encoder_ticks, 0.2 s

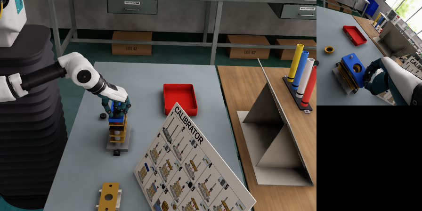R joints -1 58 115 57 -65 4, 446 -393 967, 0 0 -100, 95 31 0, 18, tips 14 29 124, 25 63 126, 7 62 125, -10 42 56, -22 42 51. Torso joints 400. Base. Camera 498 -1347 1683, 8 81 -58, 100 -8 3
2040,2706,3355,2701,1313,2091,18,14,29,124,25,63,126,7,62,125,-10,42,56,-22,42,51,400,0,0,2048

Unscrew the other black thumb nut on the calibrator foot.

2069,2720,3319,2816,1303,1933,4,18,55,115,21,48,120,5,49,119,-10,42,56,-21,42,51,400,0,0,2048
